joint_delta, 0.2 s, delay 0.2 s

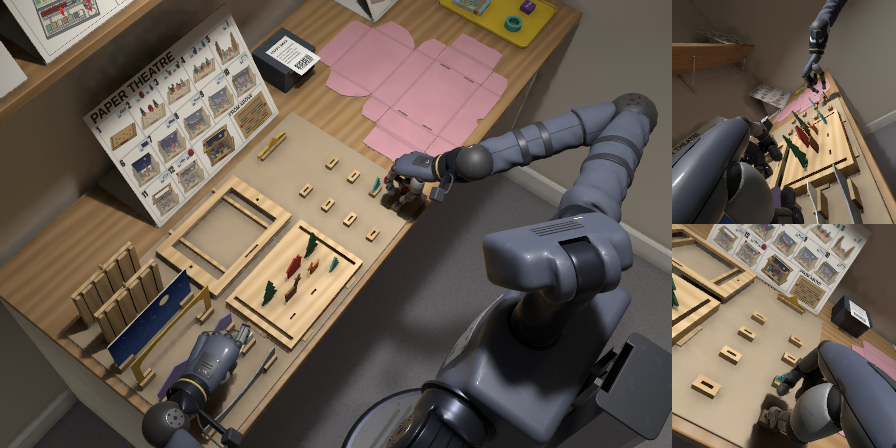R joints 102 87 -122 138 36 -48 73, 426 -285 898, 10 14 -99, 99 2 10, 6, tips 15 32 124, 16 61 125, 6 43 74, -10 40 66, -21 39 59. L joints 14 58 -11 107 121 -67 -64, 445 217 948, 10 -52 -85, -17 83 -53, 18, tips 17 -24 106, 17 -70 108, 6 -43 74, -10 -40 66, -22 -39 60. Torso joints 663. Base. Camera 83 539 2194, 27 -45 -85, -80 -60 7

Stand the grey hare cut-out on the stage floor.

R497536504484525527445499t500500500i500500500m500500500r500500499l500500500 L500500500500500500500499t500500500i500500500m499500500r500500499l500500499 B500500500
